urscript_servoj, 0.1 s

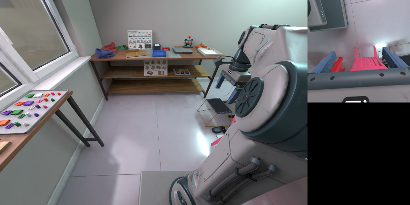R joints -24 0 -52 94 0 87 63, 401 -183 1024, 0 0 -100, 100 -2 0, 110. Torso joints 300. Base. Head 0 42. Camera 6 150 1318, 74 0 -67, 0 -100 0
servoj([-0.4143, -0.0040, -0.9055, 1.6335, -0.0007, 1.5140, 1.1003])
rq_move(0)
set_torso([0.300])
set_base([0.000, 0.000, 0.0000])
set_head([0.0024, 0.7336])

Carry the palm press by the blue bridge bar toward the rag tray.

servoj([-0.4140, -0.0019, -0.9058, 1.6325, 0.0003, 1.5147, 1.0995])
set_base([0.041, 0.000, 0.0010])
